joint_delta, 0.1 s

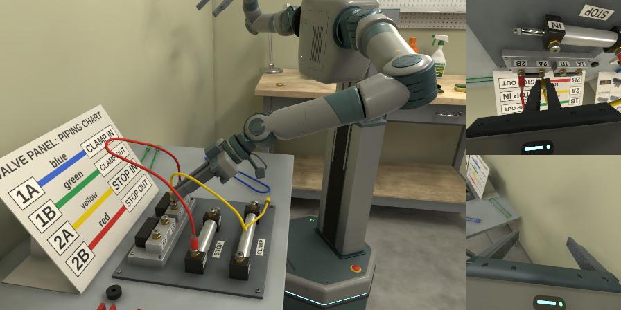R joints 7 81 51 138 -83 94 24, 422 -434 483, 76 14 -64, 30 -94 16, 128. L joints 67 69 -90 95 -137 22 -135, 737 475 98, 79 -15 -60, 19 98 0, 13. Torso joints 789. Base. Camera 839 1250 549, -28 -87 -41, -95 30 0

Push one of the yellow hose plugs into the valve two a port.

R500501499499500499500500 L493494499492497498501487 B500500500
